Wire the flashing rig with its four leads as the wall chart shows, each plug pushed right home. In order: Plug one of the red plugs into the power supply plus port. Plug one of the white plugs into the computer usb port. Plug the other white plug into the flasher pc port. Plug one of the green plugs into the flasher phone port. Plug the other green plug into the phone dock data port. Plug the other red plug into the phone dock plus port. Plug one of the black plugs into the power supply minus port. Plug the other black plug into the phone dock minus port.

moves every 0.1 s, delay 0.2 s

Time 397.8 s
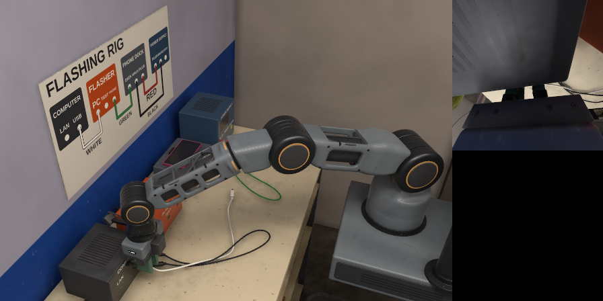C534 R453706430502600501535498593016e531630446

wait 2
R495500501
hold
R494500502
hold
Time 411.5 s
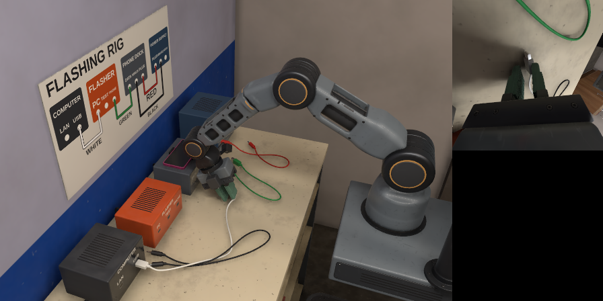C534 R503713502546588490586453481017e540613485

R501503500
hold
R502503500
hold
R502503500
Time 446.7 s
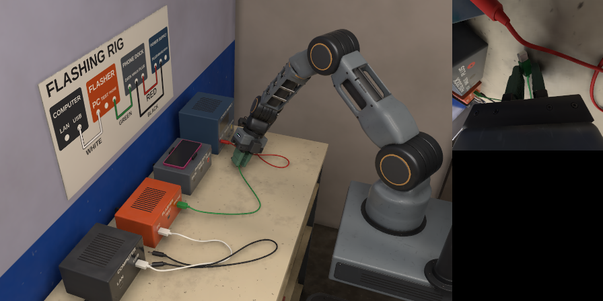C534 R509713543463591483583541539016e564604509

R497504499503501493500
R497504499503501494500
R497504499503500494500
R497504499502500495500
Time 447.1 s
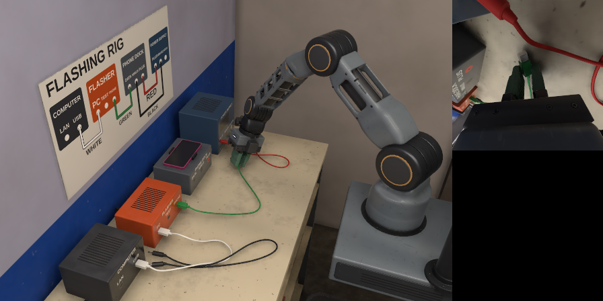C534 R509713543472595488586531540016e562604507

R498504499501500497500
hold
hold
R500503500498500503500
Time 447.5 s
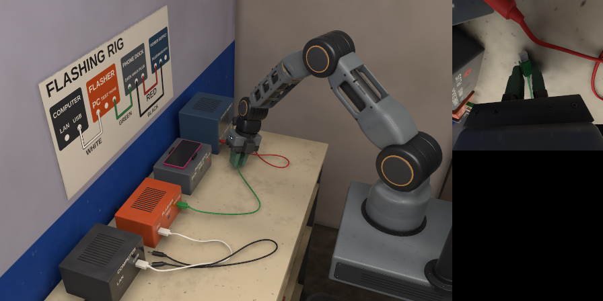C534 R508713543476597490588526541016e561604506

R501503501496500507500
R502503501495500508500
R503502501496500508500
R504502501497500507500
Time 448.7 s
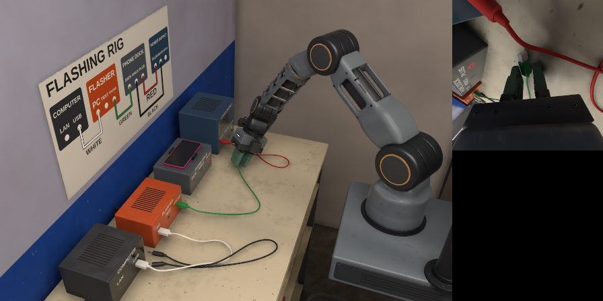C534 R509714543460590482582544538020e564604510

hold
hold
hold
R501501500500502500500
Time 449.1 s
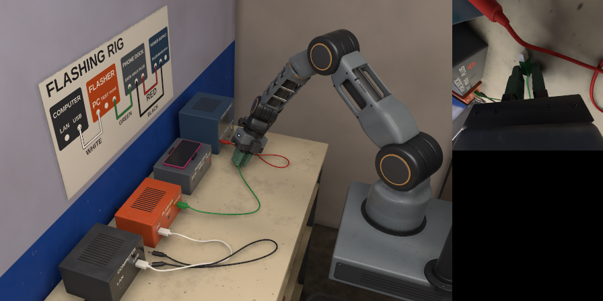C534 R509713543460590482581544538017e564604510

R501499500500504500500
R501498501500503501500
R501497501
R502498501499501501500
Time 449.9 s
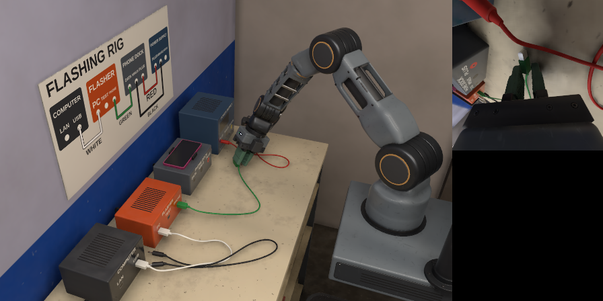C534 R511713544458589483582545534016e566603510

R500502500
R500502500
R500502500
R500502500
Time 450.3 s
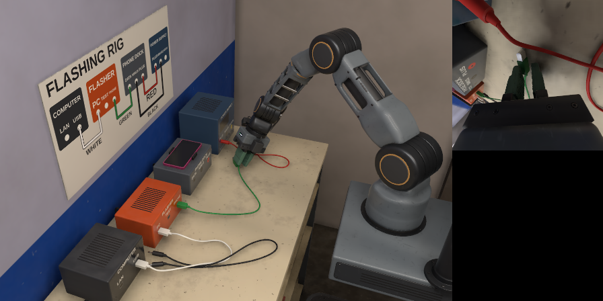C534 R511713544458589483582545534016e566604510

hold
hold
R499502499
hold
R498502499
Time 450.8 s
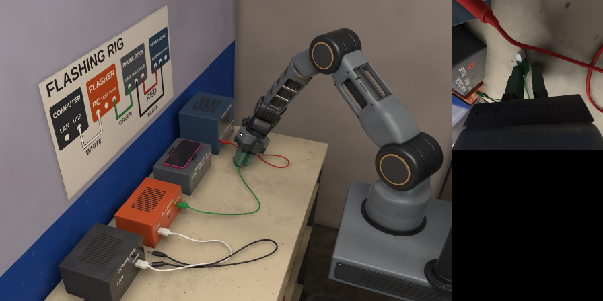C534 R511713544458589483582546534016e566604510

hold
hold
hold
R498502499
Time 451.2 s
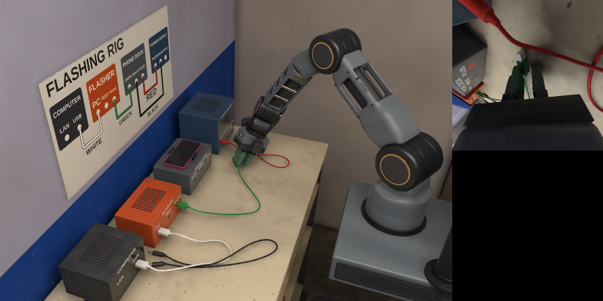C534 R511713544458589483582546534016e565604510

R497502499500500499500
R497503499
R497503499500500499500
R497503499
R497504499501500498500
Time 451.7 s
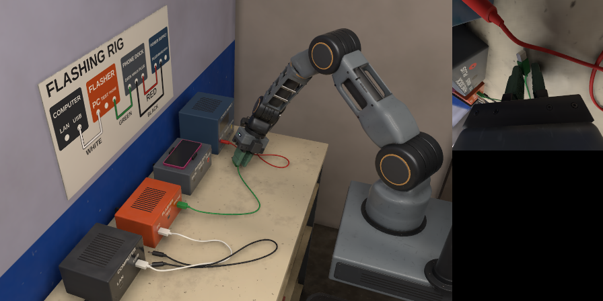C534 R510713543458589483582545534017e565604510

R497503499501500497500
R497503499502500496500
R497502499502500494500
R498501498503500493500
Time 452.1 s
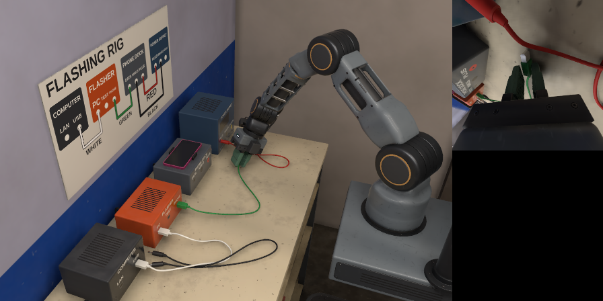C534 R508714543461591484584542535016e564604509

R498501498503500493500
R497500499503500493500
R498500500503500493500
R498500500503500494500
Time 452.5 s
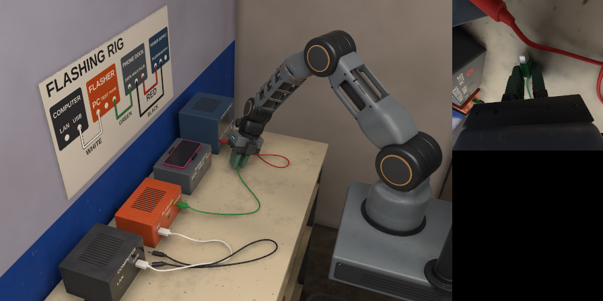C534 R508714542470594487587533536016e561604507

hold
hold
hold
R501498500499500501500
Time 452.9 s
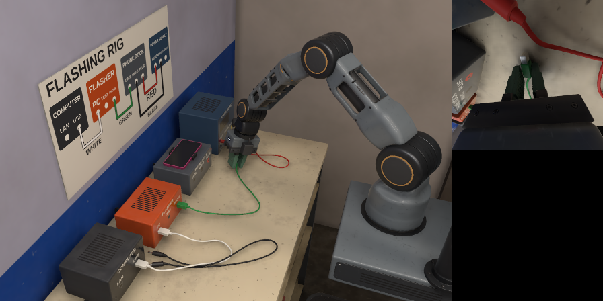C534 R507714542476597490589526537016e560605506

R501495500499500502500
R501494501498500506500
R501494501496500509500
R503496501496502510500
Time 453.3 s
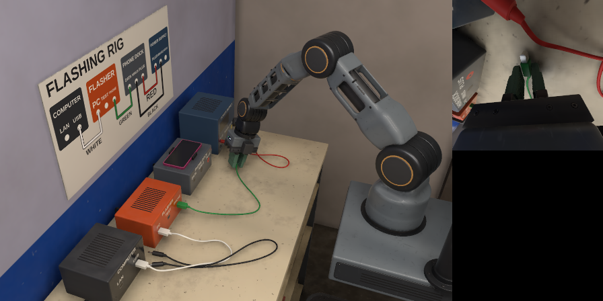C534 R507713542474596489588528537016e561604506

R503498501496504510500
R503500500497503507500
R502501501498501505500
R501501500
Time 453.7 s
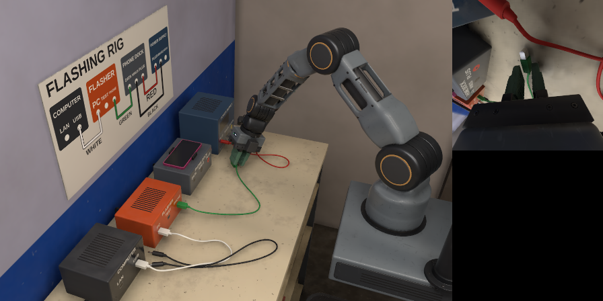C534 R508712543460591485585543532016e564603508

hold
hold
hold
R500501500
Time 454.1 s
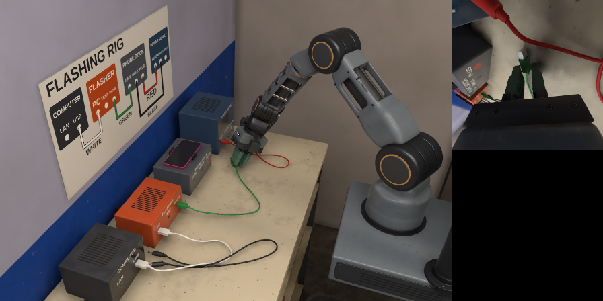C534 R509712543457589484583545531016e565603509

R500503500
R500503500
R500503500
R500502500
R500502499
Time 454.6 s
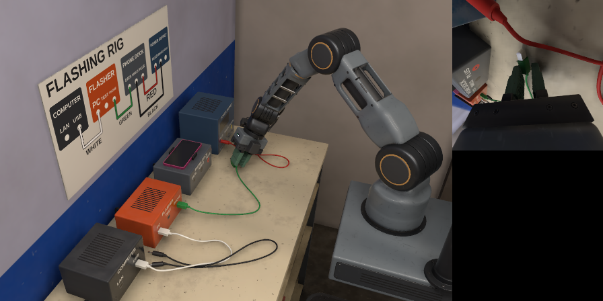C534 R509713543457589484583545531017e565603509

R500502500
R500503500
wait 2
R499503499
R498503499
hold
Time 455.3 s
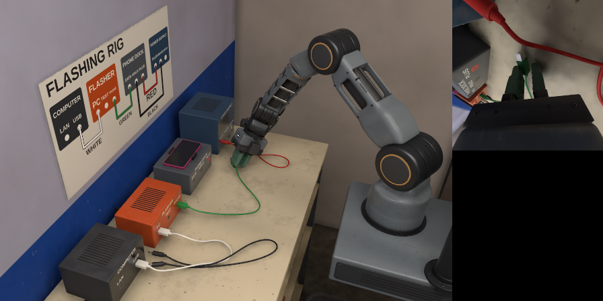C534 R509713543457589485583546531017e564604509

hold
hold
R498503499
hold
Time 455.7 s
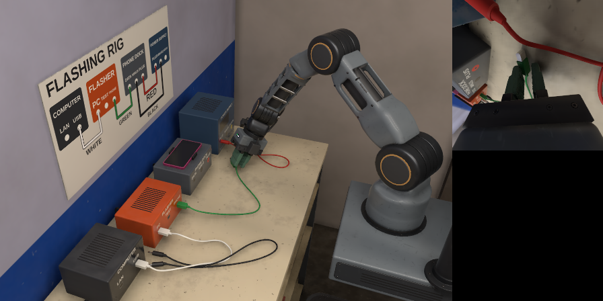C534 R508713543457589485583546531017e564604509

R497503498500500498500
R497503498
R497503498500500498500
R498503499500500498500
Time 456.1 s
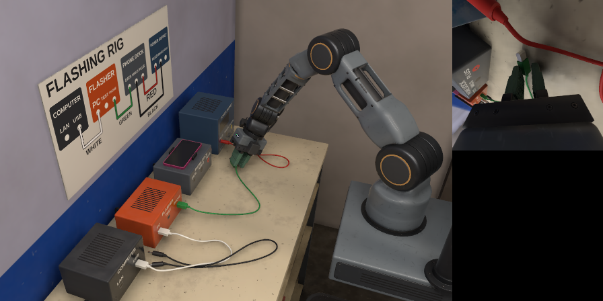C534 R508713542458589485584545531017e564604509

hold
hold
hold
R500504499501500498500
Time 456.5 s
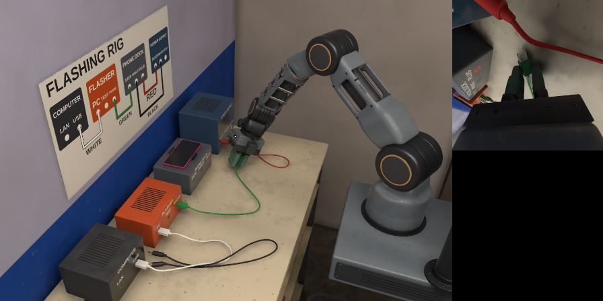C534 R507713542459590485584544532017e563604508

R499504499501500496500
R498504499501500495500
R499505499501500495500
R499504499502500495500
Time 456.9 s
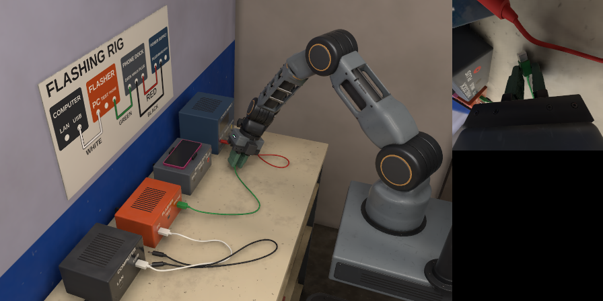C534 R506714542462592486586540532017e562604508

R499502500502500494500
R498501499502500494500
R499501499502500494500
R499501500503500494500
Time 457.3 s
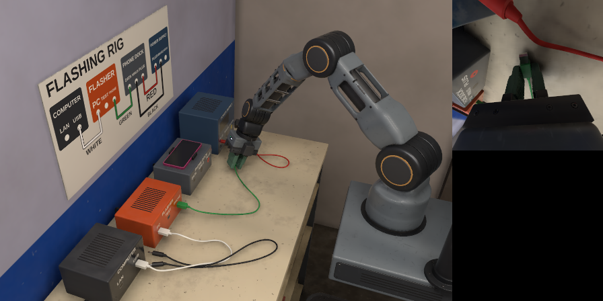C534 R506715542469594488588533533016e560605506

R499500500502500495500
R499500500501500497500
hold
hold
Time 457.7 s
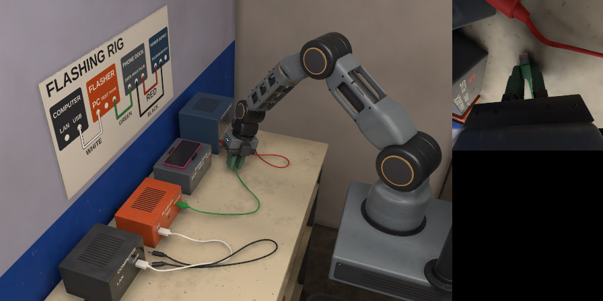C534 R505715541476597491590526534016e559605505

hold
R500500500500500500484
hold
hold
hold
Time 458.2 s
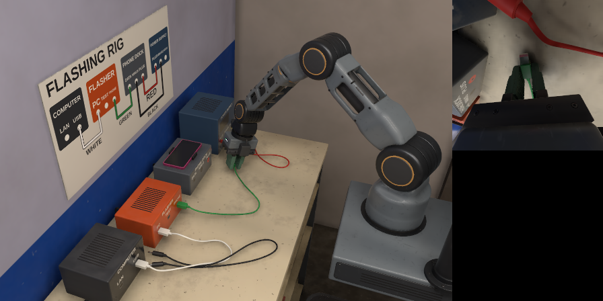C534 R505715541477597491591525534016e559605505

hold
hold
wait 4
R501495500501498499500
R501490499501496499500
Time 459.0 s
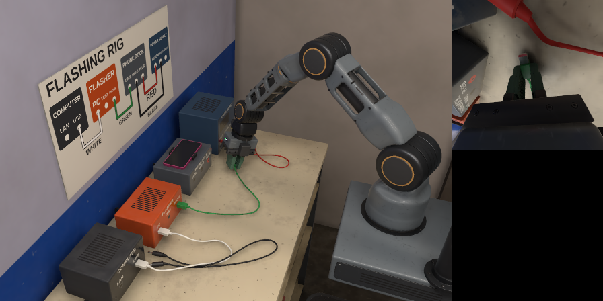C534 R505715541477597491591525534014e559605505

R501486499501493499500
R501485499502491498500
R500488496503488497500
R499492491503487497500
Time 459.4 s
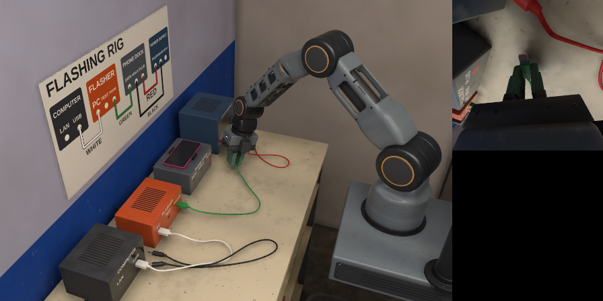C534 R506709541480598491587522545014e560602503

R497495487503486497500
R496496483503486497500
R495496480503486497500
R493497478503486497500
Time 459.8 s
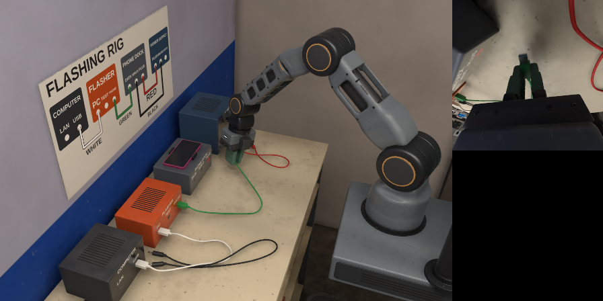C534 R505707536485599492578516560014e559600500

R492498478502487497500
R492499477502487497500
R492499475503486497500
R491500472503484497500
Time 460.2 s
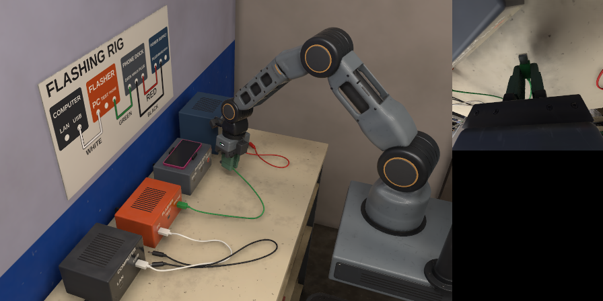C534 R501706527491599494565511575014e557599494

R488501468504483497500
R485502466504484497500
R483501469503486497500
R482501477502489497500
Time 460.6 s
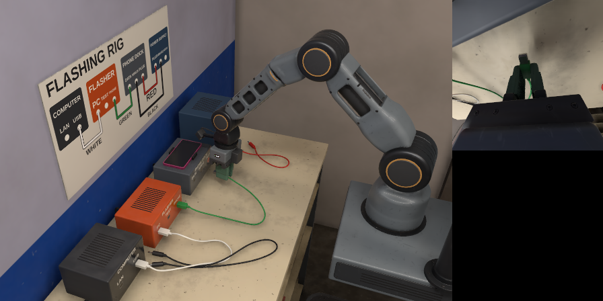C534 R495707512497600498543503590014e553598487

R481501489501493499500
R481501499
R485500504
R490500504500500500500
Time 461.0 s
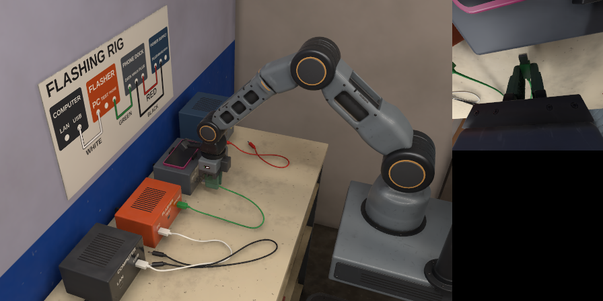C534 R488707508499600500535501594014e548601484

R495499503
R498500501
hold
hold
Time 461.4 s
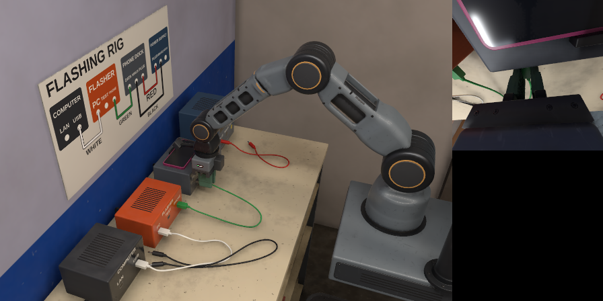C534 R486707509499600500535501594014e547603484

hold
R499500501
R498500501
R498500501
R498500501
R498500501
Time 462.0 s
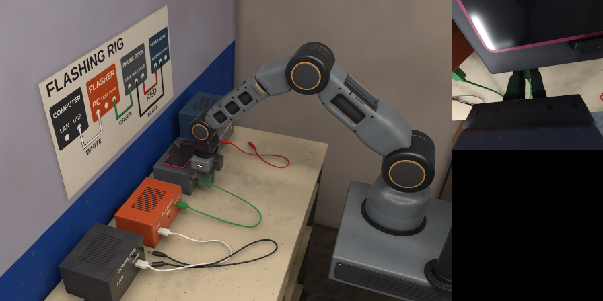C534 R485707509499600500535501594014e546604485

R498500501
R497499501
R497499501
R497499501501500500500
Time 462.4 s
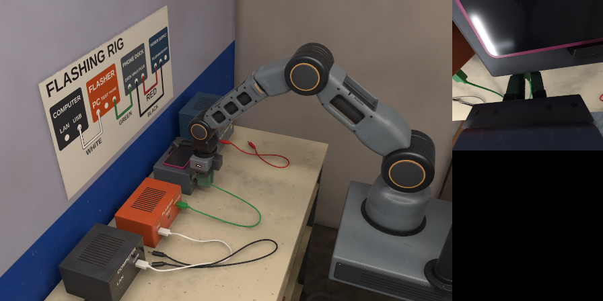C534 R484707510500600500535501594014e546604485

hold
R498500501
hold
hold
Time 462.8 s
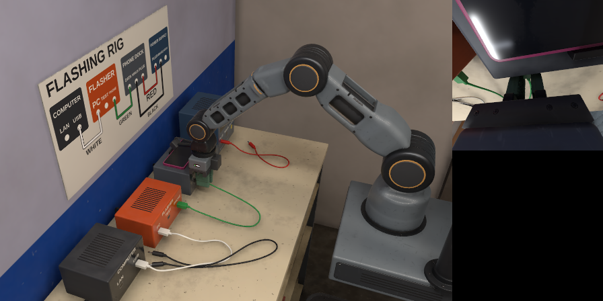C534 R484707510500600500535500594014e546605485

R497499501
R496499502
R495499502
R495499502
R494499502
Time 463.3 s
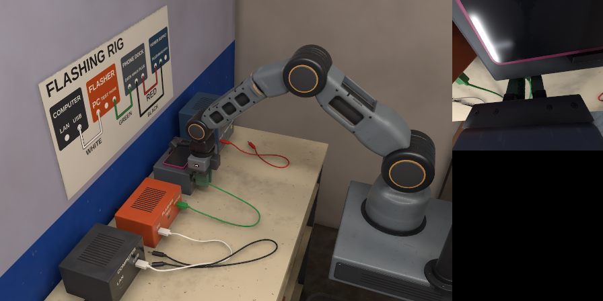C534 R483707510500600500535500594014e545606485

R493499503500500501500
R493500503
R492500503
hold
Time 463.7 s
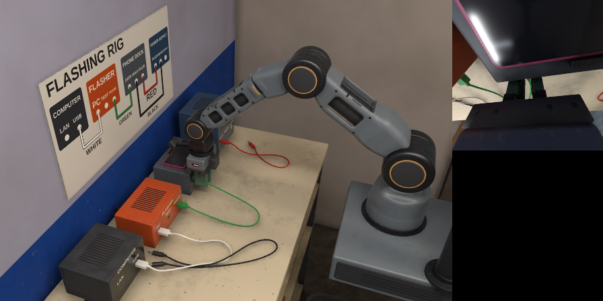C534 R482707510501600500535500594014e545607485

R494499502
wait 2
R494500503
hold
R495500502
R496500501
R498500501
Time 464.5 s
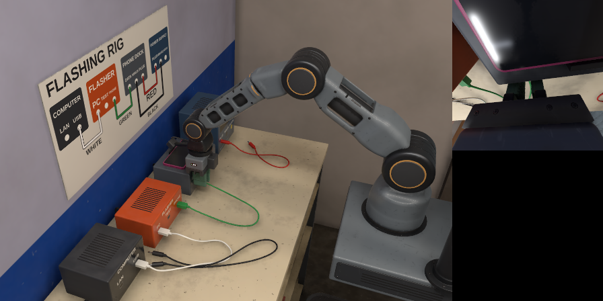C534 R482707511501600500535500594014e544607485

R500499500
hold
R501499500
hold
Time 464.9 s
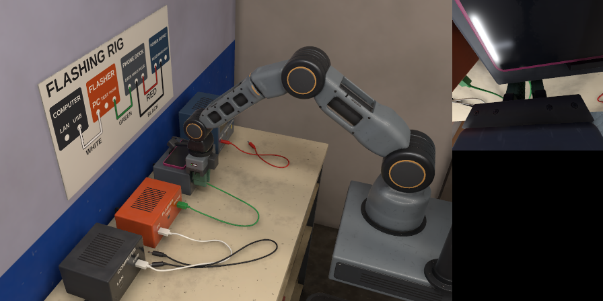C534 R482707511500600500535500594014e545606485

hold
R501499500500500500515
R501499500500500500512
hold
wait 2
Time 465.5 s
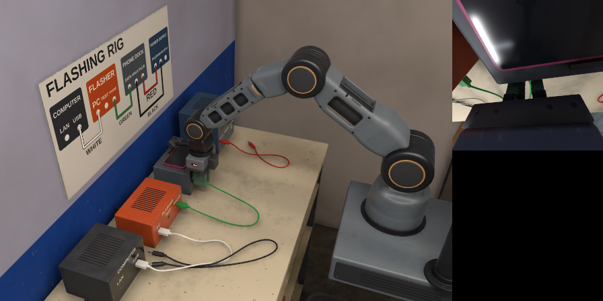C534 R482707511500600500535500594023e545606485

hold
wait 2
R502494499
R505487498
R510484500500501500500
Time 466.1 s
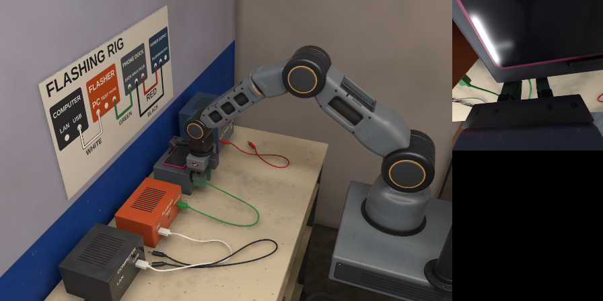C534 R482707511500600500535500594026e545605485

R515486505500502500500
R524489517500506500500
R531493529500510500500
R532496537500513500500
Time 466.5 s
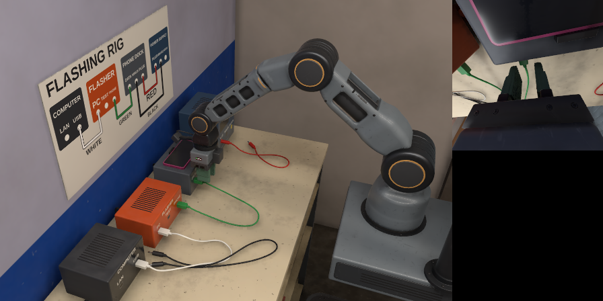C534 R489700513499600500539500592026e551599485

R530498540500514500500
R528500540500514499500
R526501540500515499500
R524502540500516500500
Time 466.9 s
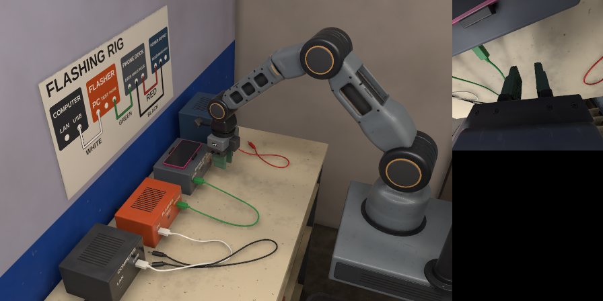C534 R502699529500600500556500583026e558596492

R523503540500517500500
R522504541500517500500
R521505541500516500500
R520506540500514500500
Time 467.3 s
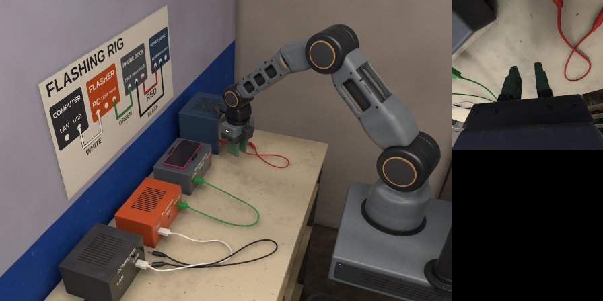C534 R511700544500600500573501569026e562599501

R519507539500513500500
R519513539501511500500
R518519537501509499500
R511524524500506499500
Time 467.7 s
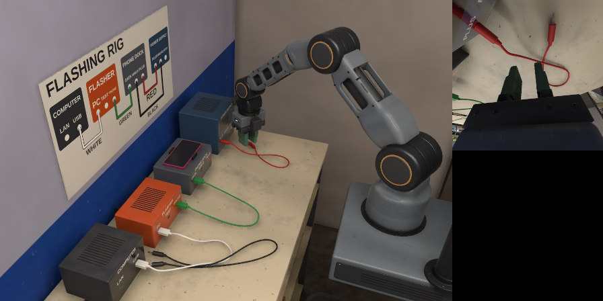C534 R519703561499600499585501552026e565605510

R504526510
R500522501
R500515499
R499507500
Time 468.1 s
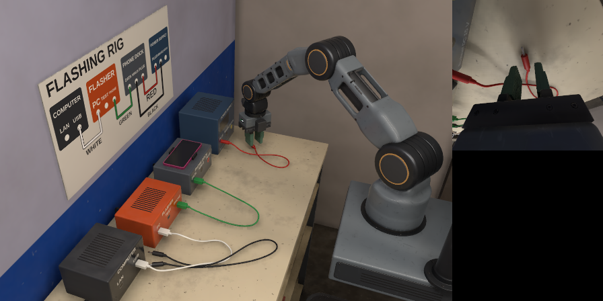C534 R524714570500600499589500546026e564613516

hold
hold
hold
R500500500500500500474
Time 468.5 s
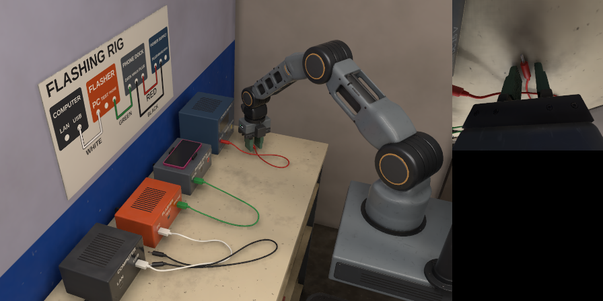C534 R523716570500600500589500546026e563614516

hold
hold
hold
hold
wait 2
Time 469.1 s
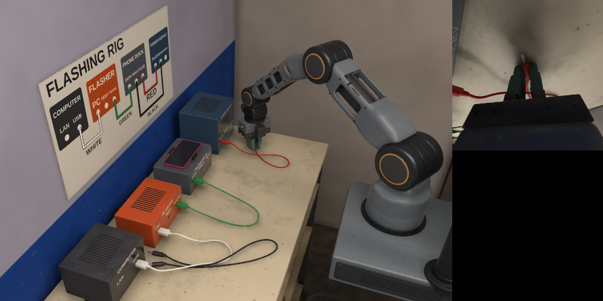C534 R523716570500600500589500546011e563614516

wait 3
R501494499500499500500
R501488499500497500500
R502482497500495500500
R501479495500493500500
